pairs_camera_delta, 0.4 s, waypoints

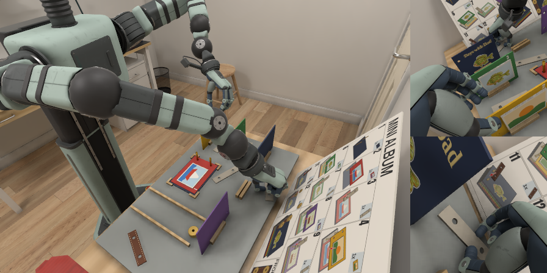R 173 149 625, 8 77 63, 98 4 -17, 8, tips 14 24 91, 15 52 92, 5 37 55, -8 35 50. L 37 -99 765, -14 94 30, -82 -28 49, 30, tips 12 -18 104, 18 -61 106, 4 -61 106, -11 -61 102. Base. Camera 534, -8 -77 -63

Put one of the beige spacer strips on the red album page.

R: position x=-1 y=-9 z=-7 rotation rx=+0.0 ry=-0.1 rz=+0.1 grip=-8 thumb thumb_x=+1 thumb_y=+3 thumb_z=-2 index index_x=+1 index_y=-5 index_z=-2 middle middle_x=+0 middle_y=+0 middle_z=-1 ring ring_x=+0 ring_y=+1 ring_z=-1 | L: position x=+0 y=+0 z=+0 rotation rx=+0.1 ry=+0.0 rz=+0.0 thumb thumb_x=+0 thumb_y=+0 thumb_z=+0 index index_x=+0 index_y=+0 index_z=+0 middle middle_x=+0 middle_y=+1 middle_z=+0 ring ring_x=+0 ring_y=+0 ring_z=+0 | base forward=+0 left=+0 turn_left=+0.0
